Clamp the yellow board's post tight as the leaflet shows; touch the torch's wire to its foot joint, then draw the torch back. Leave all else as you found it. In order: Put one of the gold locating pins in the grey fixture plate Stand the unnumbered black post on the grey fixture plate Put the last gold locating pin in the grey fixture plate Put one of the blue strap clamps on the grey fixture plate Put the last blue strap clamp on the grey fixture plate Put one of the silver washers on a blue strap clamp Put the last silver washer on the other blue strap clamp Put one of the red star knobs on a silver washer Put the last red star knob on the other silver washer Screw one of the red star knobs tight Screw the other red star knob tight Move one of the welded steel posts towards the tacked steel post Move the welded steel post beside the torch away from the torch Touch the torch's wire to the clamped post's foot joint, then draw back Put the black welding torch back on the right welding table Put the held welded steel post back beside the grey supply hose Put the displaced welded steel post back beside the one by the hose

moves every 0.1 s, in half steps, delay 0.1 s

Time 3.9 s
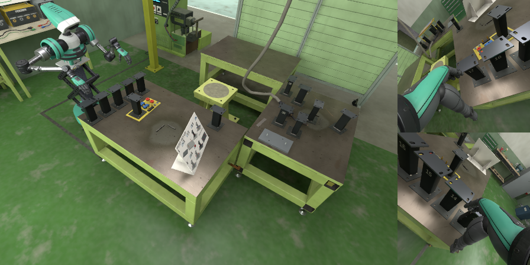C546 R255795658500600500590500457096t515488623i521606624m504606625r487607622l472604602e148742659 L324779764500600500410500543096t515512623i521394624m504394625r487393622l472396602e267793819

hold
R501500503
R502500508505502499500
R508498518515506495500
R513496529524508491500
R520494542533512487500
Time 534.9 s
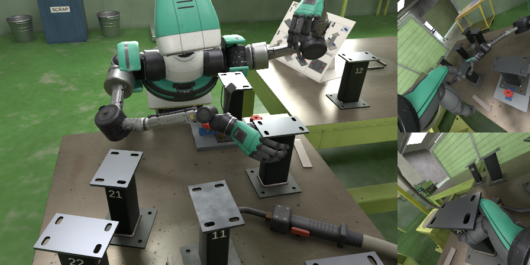C534 R558644457592536518520498402044t509517624i520575625m504576625r488576621l472576609e431653497 L576591517495599491549510587076t515499624i524408625m506407625r490460566l479461560e610616582

R499490502500500502500
Rt507539487
hold
hold
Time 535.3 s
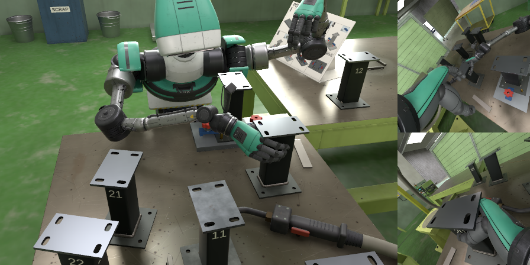C534 R558644456592536518520498402044t509517624i520575625m504576625r488576621l472576609e432653497 L577592516495599491549510587076t515499624i524408625m506407625r490460566l479461560e610616581

hold
hold
R499494504500502502500t507535490i500480495m501489497r500496500
R501502506t503517498i500491499m500495499r500498500l500499500
R501504506t500499500i500501500m500501500r500501500l500501500
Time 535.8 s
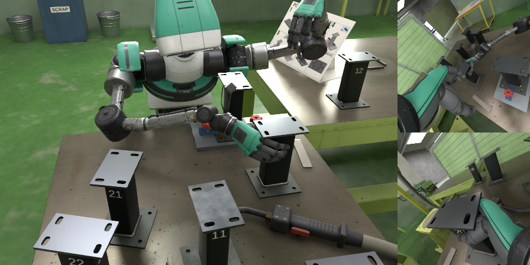C534 R558644456592536518520499402044t508517624i520575625m504576625r488576621l472576609e432653497 L576592517495599491549510587076t515499624i524408625m506407625r490460566l479461560e610616581

R497506505i500501500
R475508500500500502500t500499500i500501500m500501500r500502500l500502500
R449510493t500498500i500501500m500501500r500502500l500502500
R429510489t500496500i500502500m500503500r500503500l500503500e435500504
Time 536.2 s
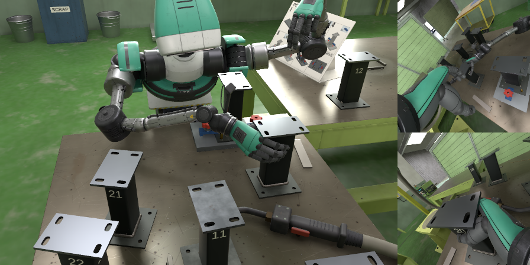C534 R557644457592535518520498402048t508515624i520579626m504578626r488578622l472578609e431654497 L577592517495599491549510587076t515499624i524408625m506407625r490460566l479461560e610616582

R422506487t503492499i500509499m500509499r500509500l500509500e430496508
R410496486t505489500i501515499m500514499r500514500l500510500e421490512
R395488486t505486500i501518499m500516499r500517500l500512498e409488517
R384486491501500504500t504485501i501513501m500516500r500514500l500511496e401482525
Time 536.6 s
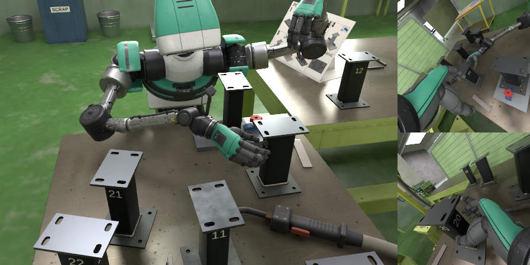C534 R539645454592536517519498402070t512505624i520591625m504590625r488590622l472589609e412653500 L576591517495599491549510587076t515499624i524408625m506407625r490460566l479461560e610616582

R382490499503500505500t502484499i500512499m500514500r500511500l500513494e401482532
R383492503503500505500r500507500l500511495e403480541
R384496505501500506500r500506500e407482547
R384496505501502506500e413480553
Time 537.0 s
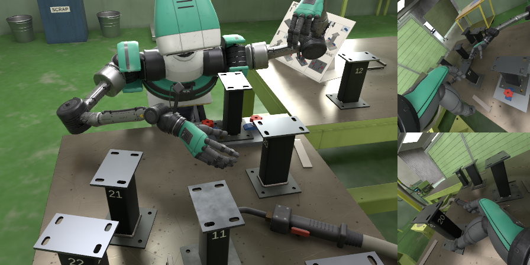C534 R519643453591538517518500402096t515489623i521603625m503605625r488603622l472602604e397650505 L576592517495599491549510587076t515499624i524408625m506407625r490460566l479461560e610616582

R385500509504502507500e418482558
R385498509t501500500e423480563
R384500507503500505500l499502499e429480568
R383502503501500506500
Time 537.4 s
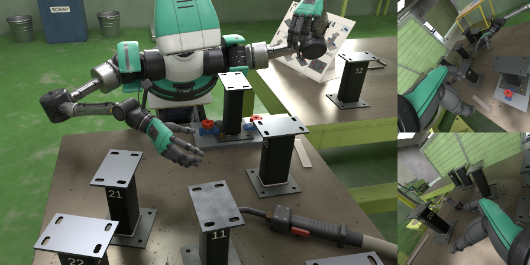C534 R496643454590541516517502401096t515487623i521603625m503606625r488607622l473603603e380646516 L576591517495599491549510587076t515499624i524408625m506407625r490460566l479461560e610616582

R383502501501502506500
R382506499497510503500
R384506497492518500500
R386508492489522499500
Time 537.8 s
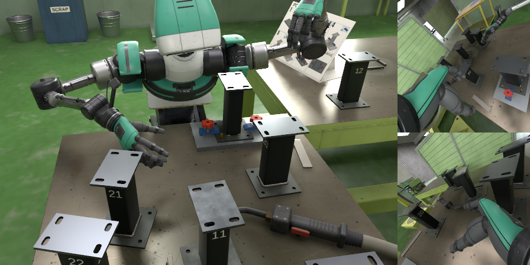C534 R470643454589543511511501401096t515488623i521603625m503606625r488607622l472605602e365640536 L576591517495599491549510587076t515499624i524408625m506407625r490460566l479461560e610616582

R389510485489522497500
R395510467491520496500
R402508449495518497500
R415504427499514496500
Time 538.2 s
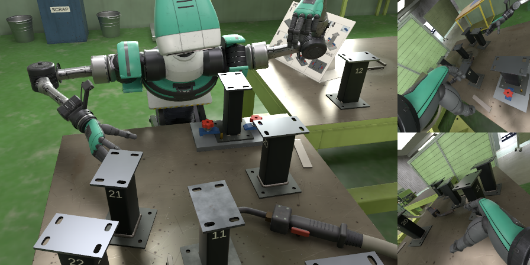C534 R450645451591542496498495400096t515488623i521603625m503606625r488607622l472605602e360634547 L576591517495599491549510587076t515499624i524408625m506407625r490460566l479461560e610616582

R424504414503510497500
R434502405505508497500
R444500403505508497500e528532433
R469498403505508495500
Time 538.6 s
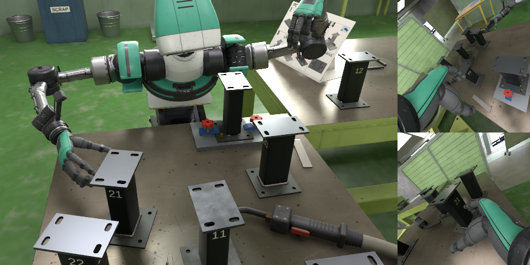C534 R435646434591540490490496401096t515488623i521603625m503606625r488607622l472605602e362638542 L576591517495599491549510587076t515499624i524408625m506407625r490460566l479461560e610616582

R494496411505508497500
R523500438
R538500470502504500500
R531498492
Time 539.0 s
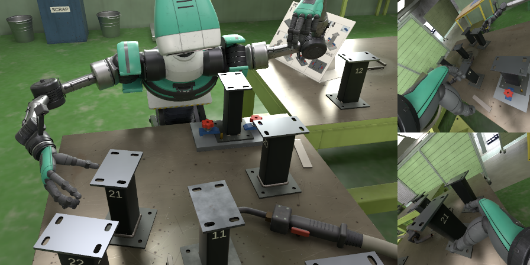C534 R433646416592538487486500401096t515488623i521604625m503606625r488607622l472605602e371644527 L576591517495599491549510587076t515499624i524408625m506407625r490460566l479461560e610616582

hold
R502498501
hold
hold
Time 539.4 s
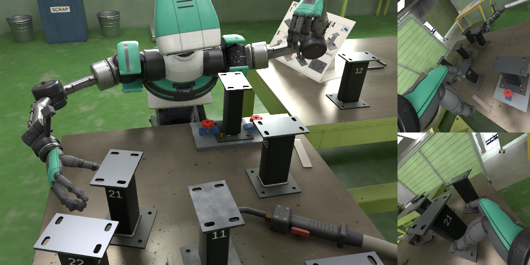C534 R436646416592538487485500401096t515488623i521604625m503606625r488607622l472605602e371644526 L576591517495599491549510587076t515499624i524408625m506407625r490460566l479461560e610616582

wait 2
R502502500
R501506498
R501506498
hold
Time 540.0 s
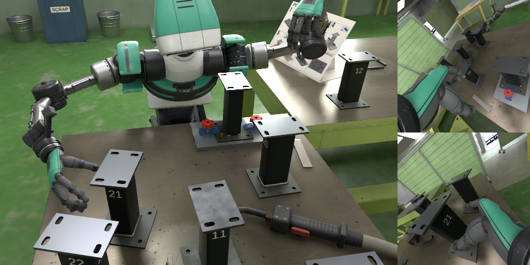C534 R436647415592538487485500401096t515488623i521604625m503606625r488607622l472605602e371644526 L576591517495599491549510587076t515499624i524408625m506407625r490460566l479461560e610616582

hold
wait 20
R525502494
R553504488
R571506488500498500500
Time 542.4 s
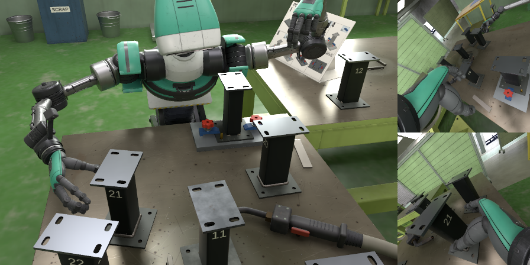C534 R441647414592538487485500401096t515488623i521604625m503606625r488607622l472605602e373645524 L576591517495599491549510587076t515499624i524408625m506407625r490460566l479461560e610616582

R570504490
R562502492e519496477
R550500495
R528500497
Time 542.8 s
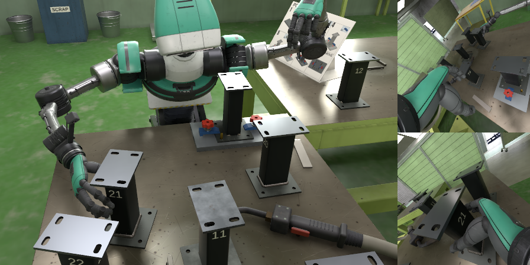C534 R452648412592538487486500401096t515488623i521604625m503606625r488607622l472605602e377645520 L576591517495599491549510587076t515499624i524408625m506407625r490460566l479461560e610616582

hold
Ri501501500
R502498501
hold
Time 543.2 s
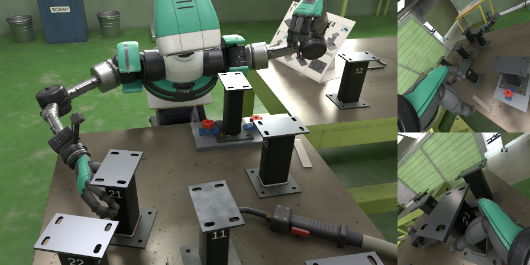C534 R455648412592538487486501401096t515488623i521606624m503606625r488607622l472605602e378645518 L576591517495599491549510587076t515499624i524408625m506407625r490460566l479461560e609616581

Rt500510501m501495500r500495500l500496502
hold
Rt500509501m500494500
Rt499507500i500499500m500494500r500496500
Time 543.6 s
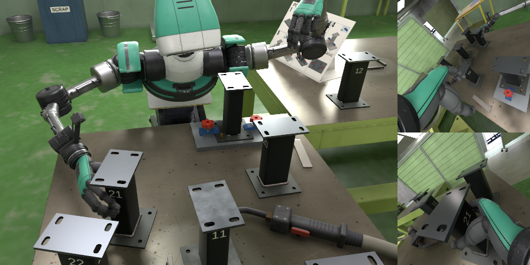C534 R455648412592538487486500401092t516497624i521606624m504601625r488602622l472601604e378645518 L576591517495599491549510587076t515499624i524408625m506407625r490460566l479461560e610616581

Rt499507500m500494500r500496500
Rt500506500m500494500r500496500l500503499
Rt500507500m500495500r500496500l500504498
Rt500503500m500495500r500496500
